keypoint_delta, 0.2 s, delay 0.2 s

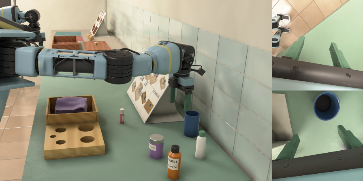R 184 459 1175, 0 100 0, 45 0 -89, 91. L -541 387 1681, -1 100 0, 61 1 79, 61. Base. Camera 1391, 1 33 95, 100 -2 0

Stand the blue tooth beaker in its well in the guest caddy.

R504501487523499514523500514 L501500499
